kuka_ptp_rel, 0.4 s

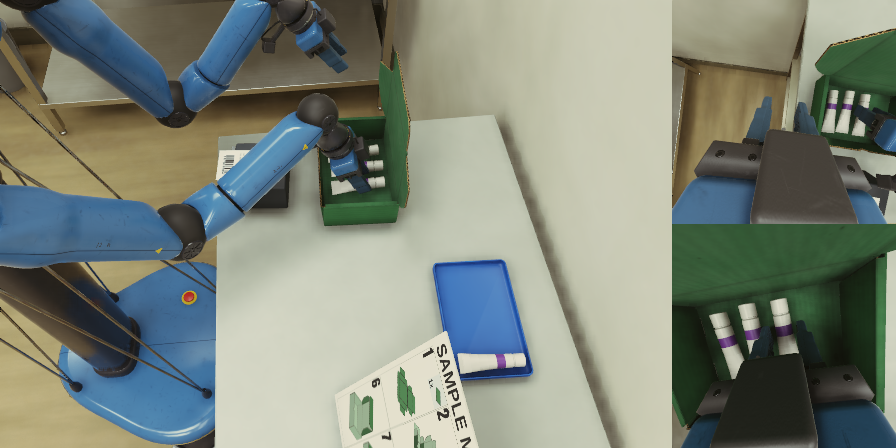R joints -36 31 77 -14 -89 35, 601 96 912, 40 -1 -92, -2 -100 0, 35. L joints 16 17 123 8 -105 -13, 572 321 1044, 58 2 -82, -2 -100 -4, 34. Torso joints 679. Base. Camera 482 -560 1827, 5 51 -86, 100 -9 0

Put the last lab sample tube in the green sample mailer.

R: PTP_REL {A1 1.15, A2 0.73, A3 10.51, A4 0.19, A5 -10.67, A6 -3.71}
L: PTP_REL {A1 -0.09, A2 0.04, A3 -0.03, A4 -0.08, A5 -0.01, A6 0.04}
